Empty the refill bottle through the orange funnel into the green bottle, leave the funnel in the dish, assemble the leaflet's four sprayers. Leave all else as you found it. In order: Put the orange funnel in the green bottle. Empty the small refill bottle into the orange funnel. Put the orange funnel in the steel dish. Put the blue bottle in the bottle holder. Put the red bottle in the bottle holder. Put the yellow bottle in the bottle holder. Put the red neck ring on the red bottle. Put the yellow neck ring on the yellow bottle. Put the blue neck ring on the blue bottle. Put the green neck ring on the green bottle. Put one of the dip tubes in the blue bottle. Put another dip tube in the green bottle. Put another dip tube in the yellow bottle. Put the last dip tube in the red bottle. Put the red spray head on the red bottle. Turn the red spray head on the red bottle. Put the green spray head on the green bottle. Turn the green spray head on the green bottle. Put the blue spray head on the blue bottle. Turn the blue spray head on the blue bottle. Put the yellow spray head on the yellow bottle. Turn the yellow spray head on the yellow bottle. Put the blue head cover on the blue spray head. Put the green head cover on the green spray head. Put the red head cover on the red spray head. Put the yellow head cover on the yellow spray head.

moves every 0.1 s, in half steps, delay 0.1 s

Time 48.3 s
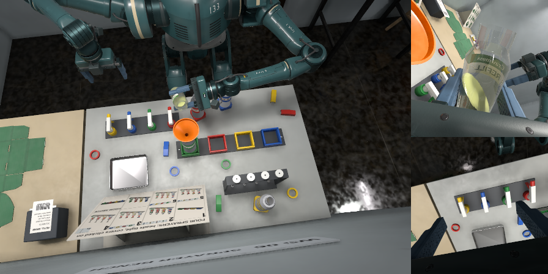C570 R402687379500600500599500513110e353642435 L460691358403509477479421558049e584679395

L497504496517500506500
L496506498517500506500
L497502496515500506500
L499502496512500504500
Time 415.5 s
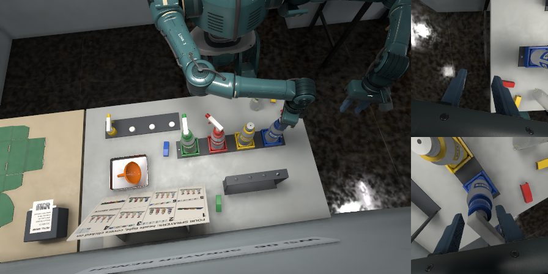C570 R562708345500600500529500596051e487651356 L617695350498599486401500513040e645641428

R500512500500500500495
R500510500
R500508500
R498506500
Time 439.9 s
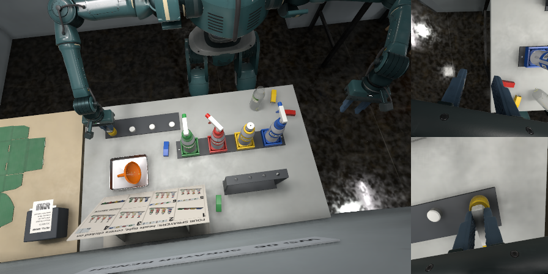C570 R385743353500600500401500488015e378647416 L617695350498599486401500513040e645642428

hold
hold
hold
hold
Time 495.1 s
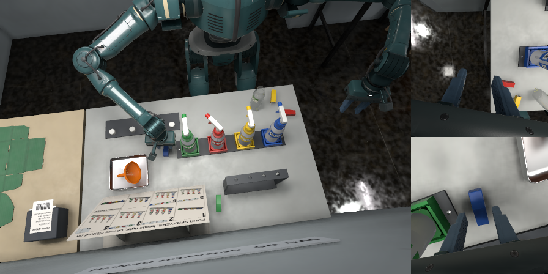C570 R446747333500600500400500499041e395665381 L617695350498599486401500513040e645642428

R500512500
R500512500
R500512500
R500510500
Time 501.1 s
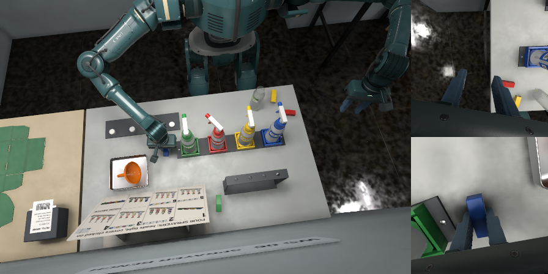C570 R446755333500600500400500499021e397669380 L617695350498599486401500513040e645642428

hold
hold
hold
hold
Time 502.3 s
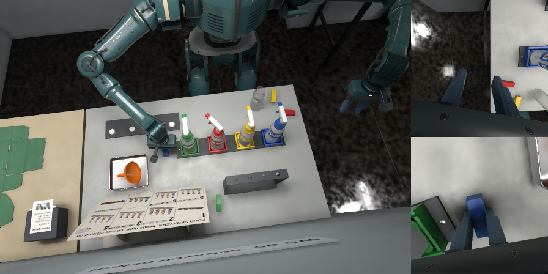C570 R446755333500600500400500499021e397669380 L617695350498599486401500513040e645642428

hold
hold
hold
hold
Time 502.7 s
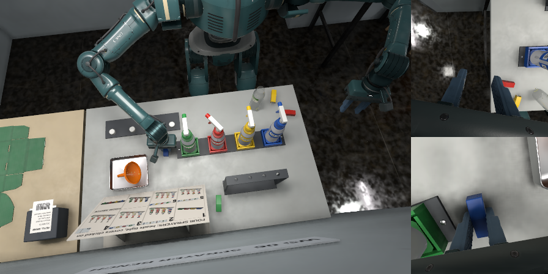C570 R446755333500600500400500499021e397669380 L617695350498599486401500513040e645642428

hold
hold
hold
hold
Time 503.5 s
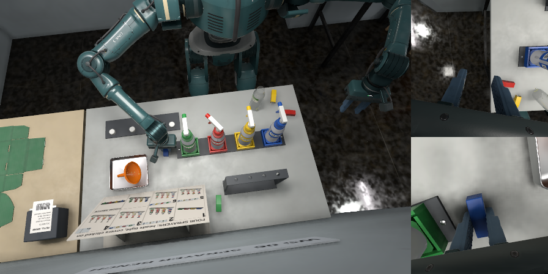C570 R446755333500600500400500499021e397669380 L617695350498599486401500513040e645642428

hold
hold
hold
hold
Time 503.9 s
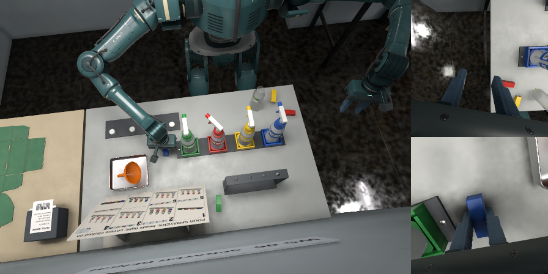C570 R446755333500600500400500499021e397669380 L617695350498599486401500513040e645642428

hold
hold
hold
hold
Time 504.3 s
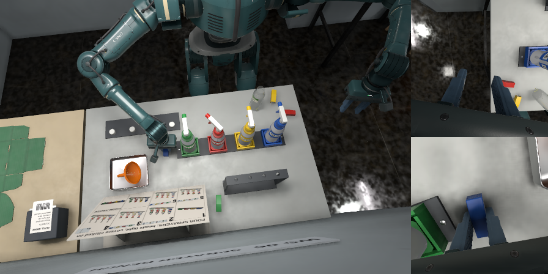C570 R446755333500600500400500499021e397669380 L617695350498599486401500513040e645642428

hold
hold
hold
hold
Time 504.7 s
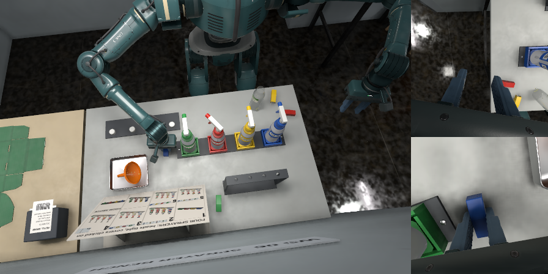C570 R446755333500600500400500499021e397669380 L617695350498599486401500513040e645642428

hold
hold
hold
hold
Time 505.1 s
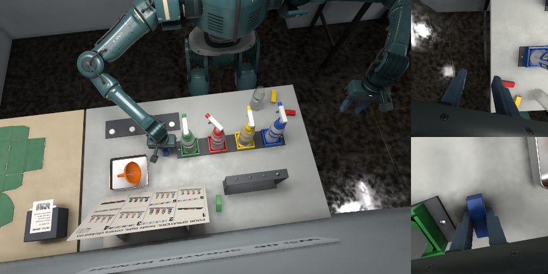C570 R446755333500600500400500499021e397669380 L617695350498599486401500513040e645642428

hold
hold
hold
hold
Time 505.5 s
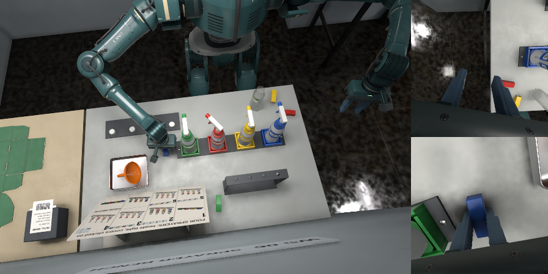C570 R446755333500600500400500499021e397669380 L617695350498599486401500513040e645642428

hold
hold
hold
hold
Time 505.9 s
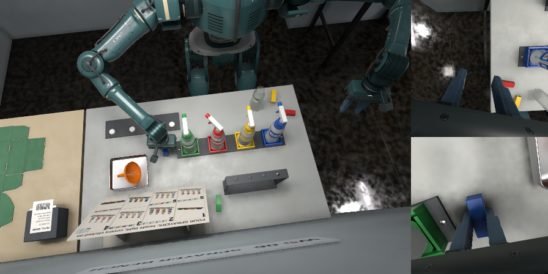C570 R446755333500600500400500499021e397669380 L617695350498599486401500513040e645642428

hold
hold
hold
hold
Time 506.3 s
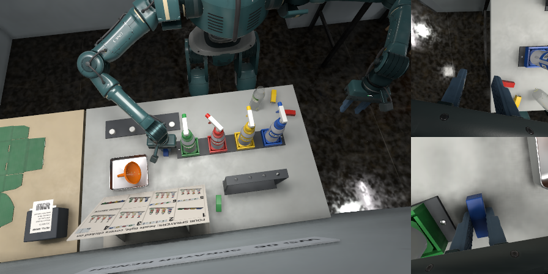C570 R446755333500600500400500499021e397669380 L617695350498599486401500513040e645642428

hold
hold
hold
hold
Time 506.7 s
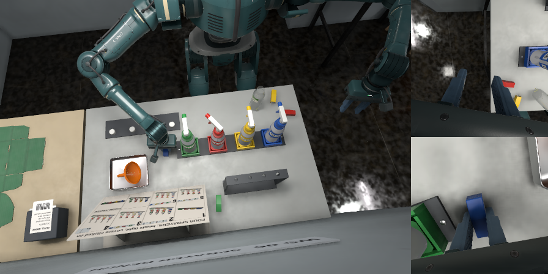C570 R446755333500600500400500499021e397669380 L617695350498599486401500513040e645642428

hold
hold
hold
hold
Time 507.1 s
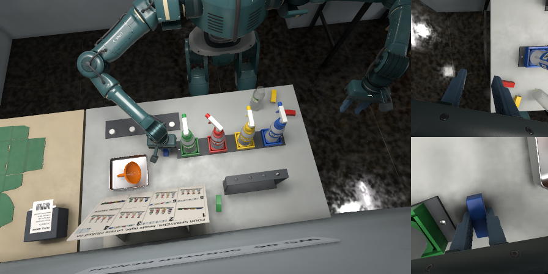C570 R446755333500600500400500499021e397669380 L617695350498599486401500513040e645642428

hold
hold
hold
hold
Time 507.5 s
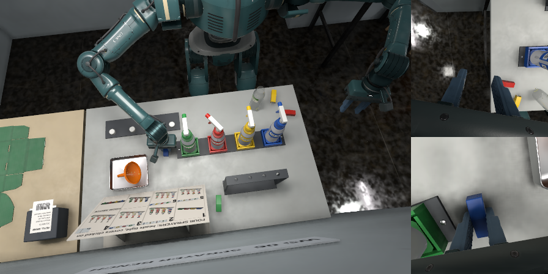C570 R446755333500600500400500499021e397669380 L617695350498599486401500513040e645642428

hold
hold
hold
hold
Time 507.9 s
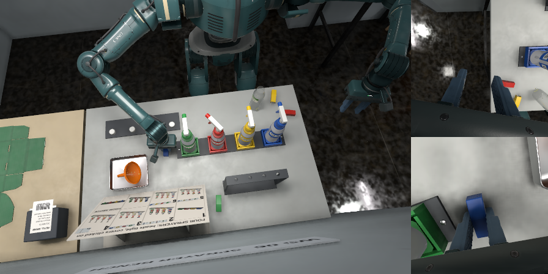C570 R446755333500600500400500499021e397669380 L617695350498599486401500513040e645642428

hold
hold
hold
hold
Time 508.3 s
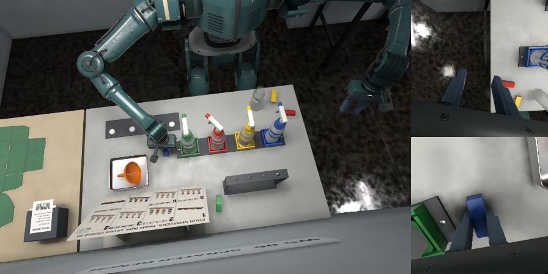C570 R446755333500600500400500499021e397669380 L617695350498599486401500513040e645642428

hold
hold
hold
hold
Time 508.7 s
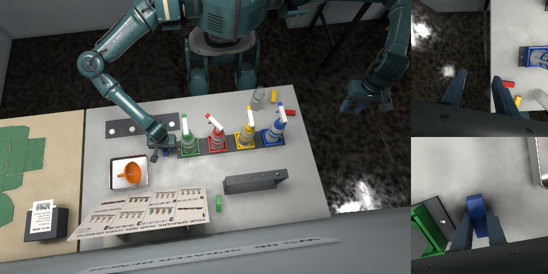C570 R446755333500600500400500499021e397669380 L617695350498599486401500513040e645642428

hold
hold
hold
hold
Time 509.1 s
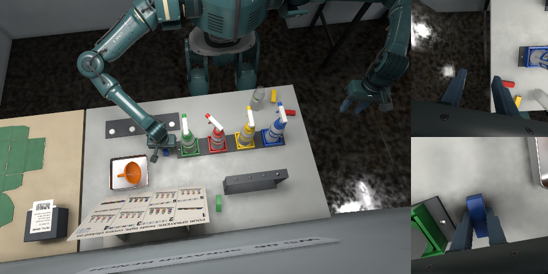C570 R446755333500600500400500499021e397669380 L617695350498599486401500513040e645642428

hold
hold
hold
R500498500
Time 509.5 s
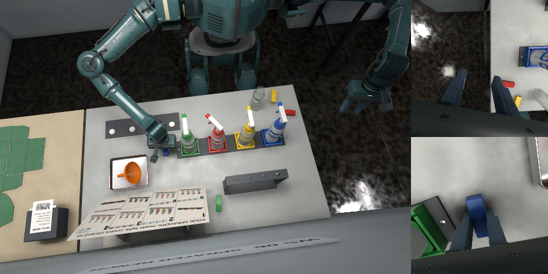C570 R446755333500600500400500499021e397669380 L617695350498599486401500513040e645642428

R500494500
R500484500
R500476500
R500464498
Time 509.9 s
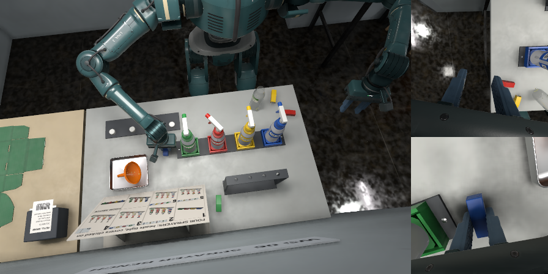C570 R446753333500600500400500499021e396668381 L617695350498599486401500513040e645642428

R500452498
R500436500
R500424502
R498416500e485464506
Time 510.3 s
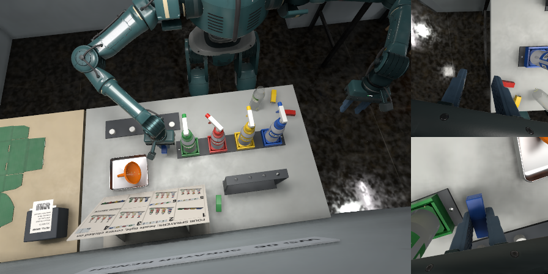C570 R446741333500600500400500499021e394664382 L617695350498599486401500513040e645642428

R500412500
R500412500
R500412502
R502412502
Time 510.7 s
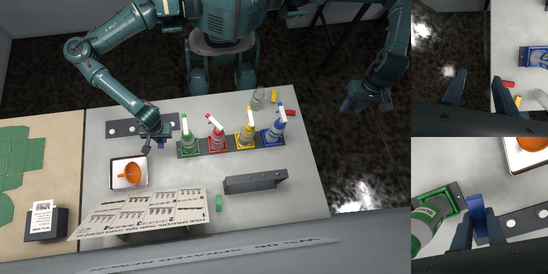C570 R446722333500600500400500500021e391658383 L617695350498599486401500513040e645642428

R504412502
R508414503
R514416502
R528424504
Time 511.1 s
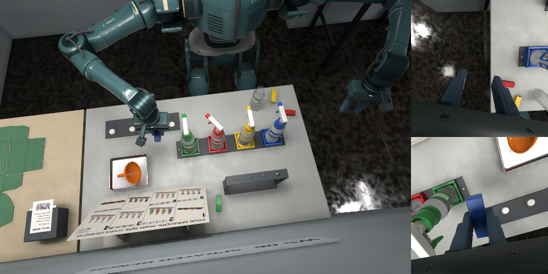C570 R447704334500600500400500499021e391653384 L617695350498599486401500513040e645642428

R544432506500498500500
R563448508e529480459
R577464510500498500500
R589480514500496500500
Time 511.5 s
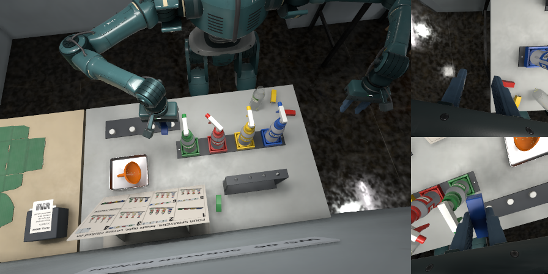C570 R458691335500600500400500498021e395649378 L617694350498599486401500513040e645642428

R597492515500496500500
R603498515500496500500
R605500514500496500500
R605500514500496500500
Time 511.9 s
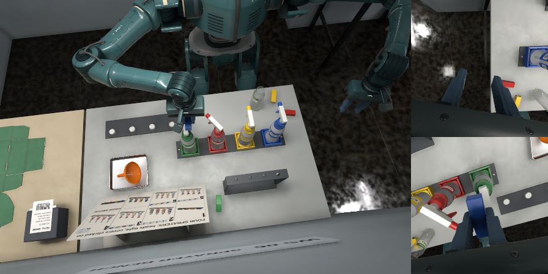C570 R479689338499600500400499496021e407648365 L617695350498599486401500513040e645642428

R605498514500496498500
R603498513500496498500
R601498511500496498500
R601498511500494500500e595488470
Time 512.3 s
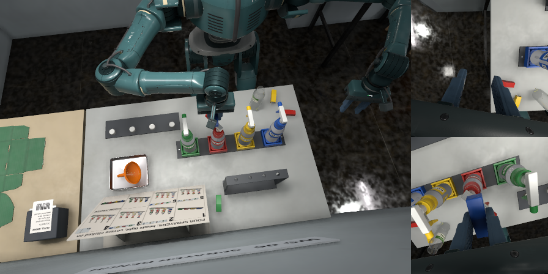C570 R501688341500600500400500493021e426647355 L617695350498599486401500513040e645642428

R605500512
R605502514498496500500
R605502514500496498500
R605500512500494498500
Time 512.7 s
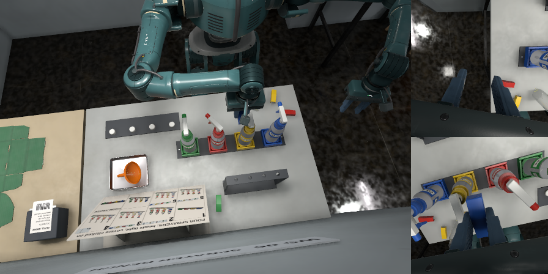C570 R523689344499600500401499489021e447645349 L617695350498599486401500513040e645641428

R603502511
R599504511498496498500
R595506510498496498500
R587510511
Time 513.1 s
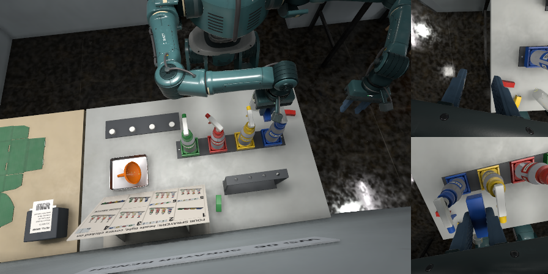C570 R545689346500600500401500486021e468644350 L617695350498599486401500513040e645641428

R575516512500498500500
R556520507
R538524505
R522520503
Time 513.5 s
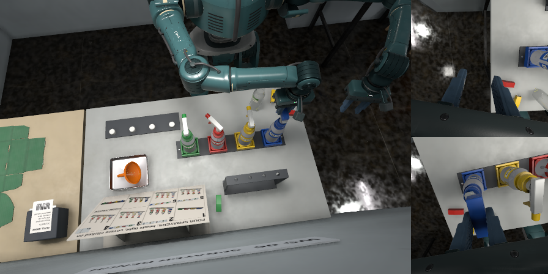C570 R559693348499600500401499485021e484645354 L618695350498599486401500513040e645641428

R512516504
R506512503
R502508502
hold
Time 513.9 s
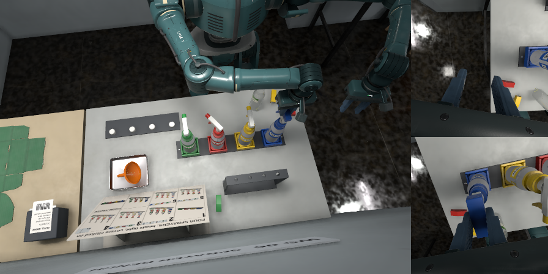C570 R562696349500600500401500485021e487647355 L617695350498599486401500513040e645641428

hold
hold
hold
hold
